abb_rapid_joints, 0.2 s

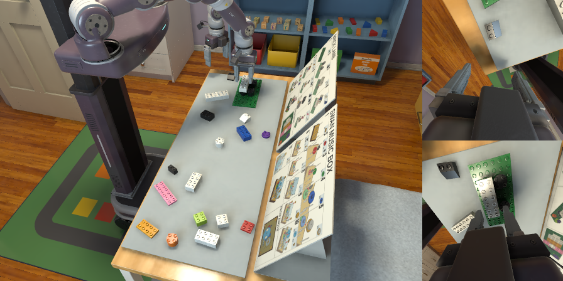R joints -45 74 11 56 -1 38 -43, 423 172 86, 1 -1 -100, 100 -1 1, 46. L joints 28 32 58 97 2 -4 -62, 273 303 86, -3 -2 -100, -54 -84 3, 94. Torso joints 814. Base. Camera 657 -958 873, -24 67 -70, 96 27 -6
T_ROB_R: MoveAbsJ [-45.0,74.4,11.4,56.1,-1.3,37.6,-43.1], vmax, fine, tool0;
T_ROB_R: g_MoveTo 45.7;
T_ROB_L: MoveAbsJ [27.8,31.8,58.0,96.6,1.7,-4.5,-62.1], vmax, fine, tool0;
T_ROB_L: g_MoveTo 94.0;
Set_torso [814.3];
Set_base [0.0,0.0,0.0];

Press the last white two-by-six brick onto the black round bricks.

T_ROB_R: MoveAbsJ [-39.2,60.5,26.2,61.4,-1.2,31.7,-41.9], vmax, fine, tool0;
T_ROB_L: MoveAbsJ [23.7,35.5,52.5,99.6,3.6,-3.6,-62.4], vmax, fine, tool0;
Set_base [-0.1,0.0,0.0];
